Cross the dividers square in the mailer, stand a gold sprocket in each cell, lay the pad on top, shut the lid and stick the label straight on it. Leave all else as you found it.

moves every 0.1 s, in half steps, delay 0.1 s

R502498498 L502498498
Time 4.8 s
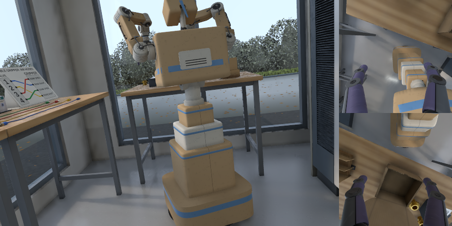C512 R549500732500600500403500476126t500426646i500574647e598423703 L464493708500600500597500525126t500575646i500426647e438419656

R502496498 L502496498
R500488498e498498509 L502488498e501494506
R500478498e499494513 L499480496e499486506
R502472498e499486513 L499472496e499480506
R501466496e496480511 L502464498e501472506
R501456496e496472509 L502456498e503464505
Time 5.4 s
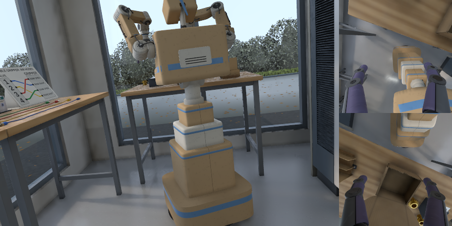C512 R549496732500600500403500476126t500426646i500574647e598422705 L464489708500600500597500525126t500575646i500426647e438416657

R502450498e495466505 L502450498e505460505
R500444498e493462504 L502444498e509456502
R500448498e493464504 L502448498e507458503
R502454498e495464505 L500454498e503460504
R502456498e495464505 L500454498e503460504
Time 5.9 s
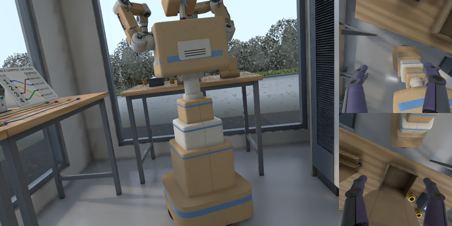C512 R549483732500600500403500476126t500426646i500574647e598412706 L464476708500600500597500525126t500575646i500426647e439405657

R500454498e495462503 L502454498e503460504
R499454496e494460501 L502454498e503460505
R501454496e496460501 L502454498e503460505
R502454498e496460501 L502454498e503460504
R502458498e496460501 L501458496e501462504
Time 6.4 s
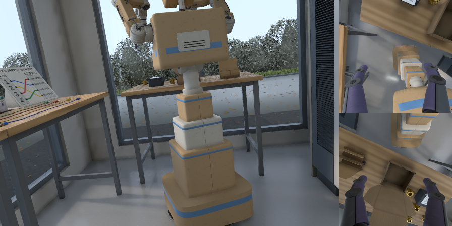C512 R549471731500600500403500476126t500426646i500574647e597401706 L464464708500600500597500525126t500575646i500426647e439393657

R502456498e496460499 L500456498e503462504
R500456498e496460499 L500458498e503462504
R500456498e496460499 L502456498e503462505
R501458496e496460501 L502458498e501462506
R501456496e496460501 L502456498e501460504
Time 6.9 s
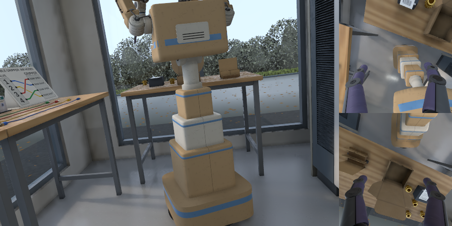C512 R549460732500600500403500476126t500426646i500574647e597390706 L464453708500600500597500525126t500575646i500426647e440382657

R502456498e496460501 L499456496e503460504
R502456498e496460499 L499454496e503462504
R500458498e496462501 L502458498e501464506
R499456496e496460501 L502456498e503462505
R501458496e496460501 L502458498e501462506
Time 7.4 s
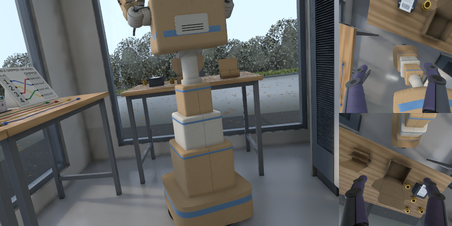C512 R549448732500600500403500476126t500426646i500574647e597378706 L464441708500600500597500525126t500575646i500426647e439371657

R502456498e496460501 L502456498e501462506
R502458498e496462503 L501458496e501462506
R501458496e496460501 L501458496e501462506
R501456496e496460501 L502456498e501462506
R502458498e496462501 L502458498e500464508
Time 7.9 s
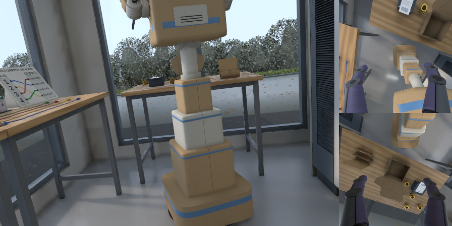C512 R549437732500600500403500476126t500426646i500574647e597367706 L464430708500600500597500525126t500575646i500426647e439361658

R502462498e497464505 L502462498e498466509
R502470498e499468506 L499470496e494470509
R500478498e497478505 L499480496e496482509
Re496490501 L502488498e500494508
R501494496 Le503500505
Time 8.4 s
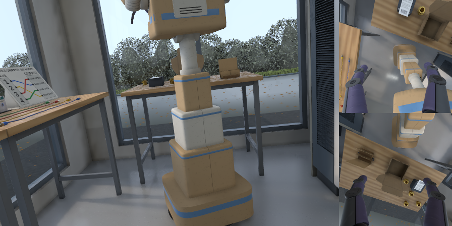C512 R549429732500600500403500476126t500426646i500574647e597358706 L464422708500600500597500525126t500575646i500426647e438352659

hold
L501496496
hold
hold
R531538494500474500500t500510500i500490500e533504503 L494526489502472498500t500489500i500511500e479510498
R561580489500450500500t500512500i500488500e567512507 L486556482501446496500t500488500i500512500e454522497
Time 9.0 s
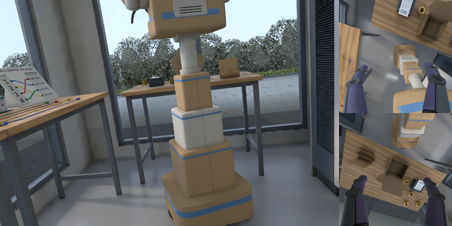C512 R550429732500600500404500473126t500426646i500573647e597357706 L464422708500600500596500527126t500574646i500427647e438352660

R572594483500442500500t500511500i500489500e575526515 L484566481501436496500t500489500i500511500
R574596485500440500500t500508499i500490499e570540520 L484566481501434496500t500493499i500510499
R572596485500440502500t500506500i500489500e566554525 L484566481501434494500t500494500i500511500
R572596485500440500500t500505500i500489500 L481568479501434494500t500495500i500511500
R572594485500442500500t500506500i500488500 L481566479501436496500t500494500i500512500
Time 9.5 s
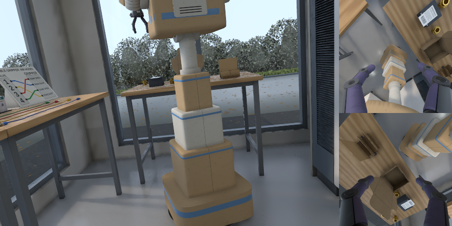C512 R569456729500600500432500426095t500443646i500554647e616365710 L459441703504600502564496577095t500558646i500446647e423361660

R571596485500442500500t500507500i500489500e557568517 L483566479501436496500t500493500i500512500
R571594485502442500500t500508500i500489500e556576513 L484566481501436494500t500492500i500512500
R572596485502440500500t500508500i500488500e557582507 L484568481499434494500t500492500i500511500
R573596487502438500500t500508500i500488500e561588498 L481568479499434496500t500492500i500505500
R573596487502440500500t500508500i500488500e561592487 L481566479501434496500t500492500i500505500
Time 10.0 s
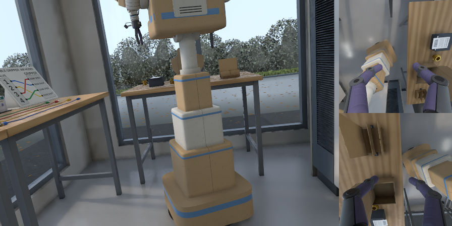C512 R588483725500600500481500402066t500454646i500537647e632384714 L454460699507600505508495600066t500546646i500463647e412374660

R572596485502440500500t500508500i500488500e559588478 L483566479501434496500t500492500
R567588486502444500500t500511500i500487500e548578474 L483566479501436496500t500498500i500505500
R541552492502466500500t500512500i500489500e527548482 L482566481501436496500t500489498i500519496
R514514497502488500500t500512500i500494500 L482566481501436494500t500497499i500505499
Rt500513500i500497500 L482568481501434494500t500497500i500495500
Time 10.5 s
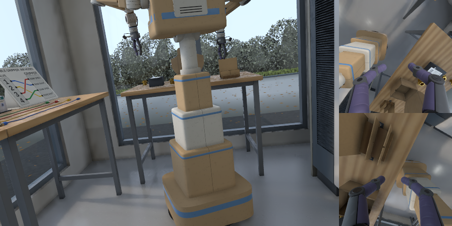C512 R604504723500600500525500403033t500470646i500519647e646405708 L450479695506599509449495586042t500534645i500475645e406387660

Rt500503499i500495498 L479568480501434496500i500490502
Rt500510496i500482493 L481566479501436496500
Rt500504499i500496499 L484566481501436496500
Rt500511497i500488495 L484566481501434496500e493546497
Rt500500502i500510503 L484562483501438496500e496540499
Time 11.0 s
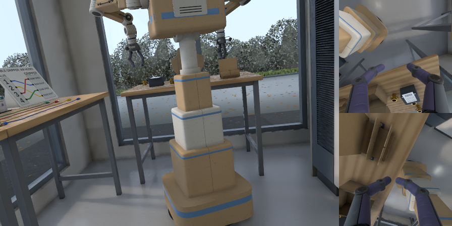C512 R604504723500600500525500403009t500482644i500507643e646405708 L445496690504599512411498546050t500534646i500467647e402401658

Ri500509503 L489536488502462498500
hold
L499498496
hold
hold
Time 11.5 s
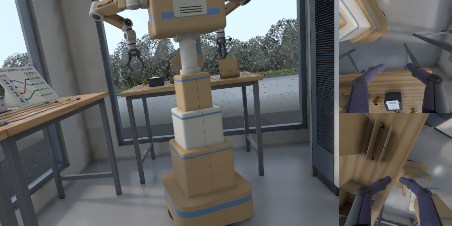C512 R604504723500600500525500403017t500483646i500516646e646405708 L443505688502599514402500518050t500534646i500467647e401406658

hold
R499496496 L502496498
L501494496
R499496496
hold
R500496498 L500498498
hold
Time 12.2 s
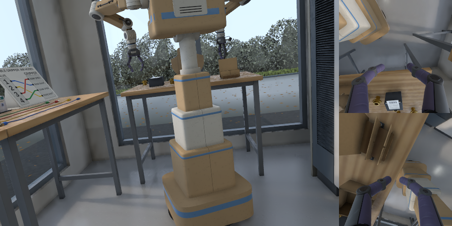C512 R603503723500600500525500403018t500483646i500516646e646405708 L443504688502599514402499518050t500534646i500467647e401406658

B502501498
B507503491
B514505482
B522508473
B529510465
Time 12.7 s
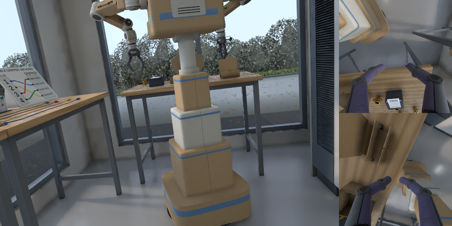C512 R604503723500600500521500402018t500483646i500516646e646405708 L443504695503599514402499522050t500534646i500467647e400406664

B535512459
B538513455
B541514450
B542514449
B541514450
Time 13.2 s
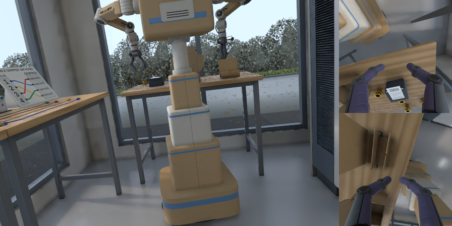C512 R607503728500600500507500400018t500483646i500516646e647405706 L443505723505599513407500536050t500534646i500467647e396406701

B538513454
B535512458
B529510465
B522507473
B515505482
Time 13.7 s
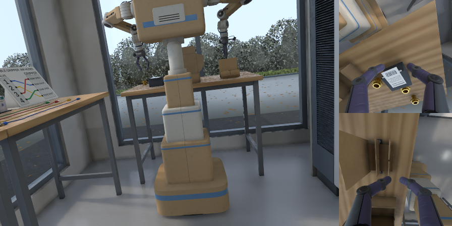C512 R612503732500600500489500401018t500483646i500516646e647405703 L450505756507599512414500552050t500534646i500467647e399406740

B507503492
hold
hold
hold
hold
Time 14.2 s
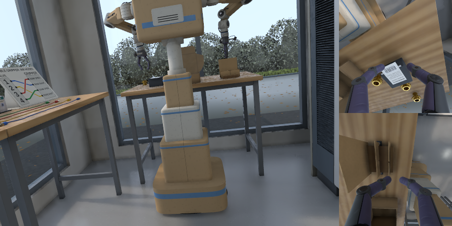C512 R613503732500600500487500401018t500483646i500516646e647405703 L451504760507599512416499554050t500534646i500467647e401406748

R520528510
R542556516
R546566515500498500500e500542498
R540566514
R525560513
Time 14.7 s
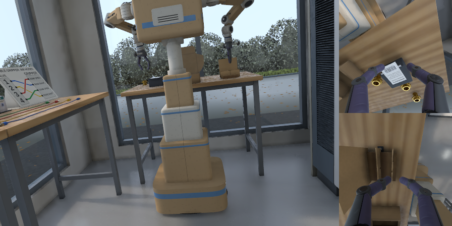C512 R619513736500600499488499401018t500482646i500516646e647410703 L451504760507599512416500554050t500534646i500467647e401406748

R508548511
R501530504
R500510500
hold
hold
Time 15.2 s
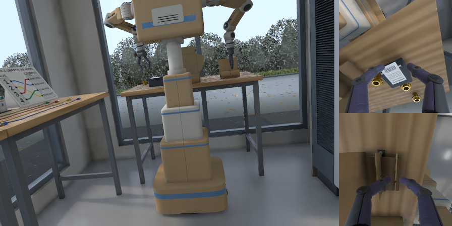C512 R623525738500600500488500401018t500482646i500516646e645417706 L451504760507599512416500554050t500534646i500467647e401406748

hold
hold
R500518498t500505500i500496500
R500538500
R500542500t500505500i500495500
R498532498t500505500i500495500
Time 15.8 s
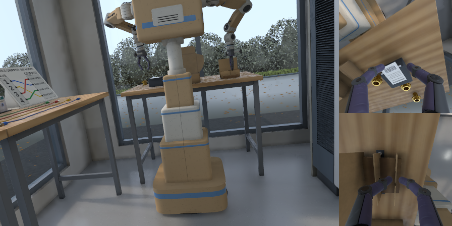C512 R623529738500600500488500401012t500486646i500514646e644419707 L451504760507599512416500554050t500534646i500467647e401406748

R498516498t500505500i500495500
Rt500505500i500495500
R500496498t500505500i500495500
Rt500502499i500497498
Rt500505497i500490495
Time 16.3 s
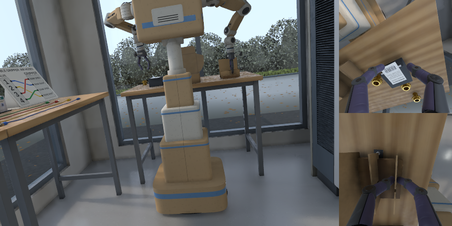C512 R623534739500600500488500401000t500492646i500509647e643422708 L451504760507599512416500554050t500534646i500467647e401406748

Rt500509495i500485492
R500492498t500510495i500485493
R498462498i500485493
R492430500
R478410501
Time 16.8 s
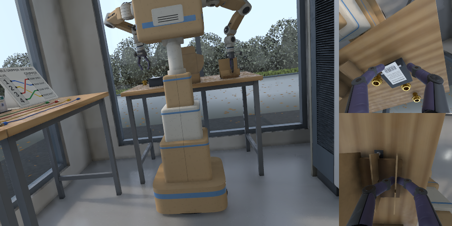C512 R623532738500600500488500401000t500493645i500508646e644420707 L451504760507599512416500554050t500534646i500467647e401406748

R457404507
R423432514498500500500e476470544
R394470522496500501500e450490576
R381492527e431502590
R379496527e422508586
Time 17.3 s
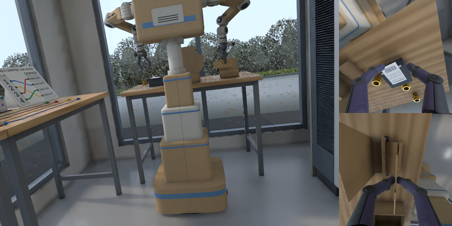C512 R608513742500600500488500401000t500493645i500508646e641412713 L451504760507599512416499554050t500534646i500467647e401406748

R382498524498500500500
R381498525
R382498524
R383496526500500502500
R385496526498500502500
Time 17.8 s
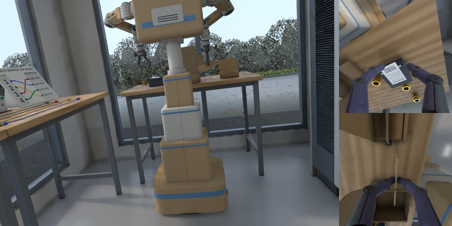C512 R576513750500600499488499401000t500493645i500508646e618415733 L451505760507599512416500554050t500534646i500467647e401406748

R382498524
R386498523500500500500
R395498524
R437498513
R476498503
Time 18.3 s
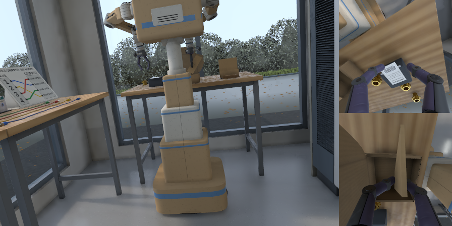C512 R545513757500600497488497401000t500493645i500507646e589418742 L451505760507599512416500554050t500534646i500467647e401406748

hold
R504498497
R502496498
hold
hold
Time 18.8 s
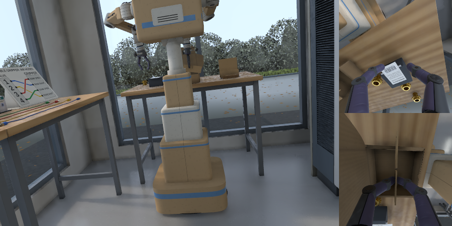C512 R542513758499600497488497401000t500493645i500507646e586419742 L451504760507599512416500554050t500534646i500467647e401406748

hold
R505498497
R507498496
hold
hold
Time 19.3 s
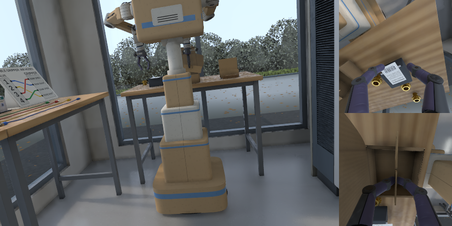C512 R542513758499600498488498401000t500493645i500507646e586418742 L451505760507599512416500554050t500534646i500467647e401406748

hold
R500534498
R500570500
R502582500
R502576498
